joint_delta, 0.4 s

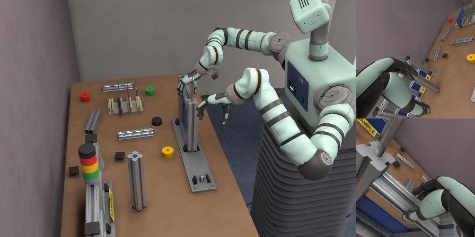R joints 68 67 -50 126 86 -107 109, 495 -197 231, 1 -1 -100, 100 -8 1, 34, tips 11 20 107, 20 66 108, 2 67 109. L joints 67 67 -18 117 110 -106 63, 502 206 392, 12 -5 -99, -88 45 -13, 59, tips 6 -4 104, 18 -75 105, 3 -76 105. Torso joints 219. Base. Camera 805 1224 1142, -15 -80 -58, -98 18 0

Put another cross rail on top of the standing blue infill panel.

R422470474489376554483485t502530492i499486498m501485496 L500500500500500500500501i500499500m500500500
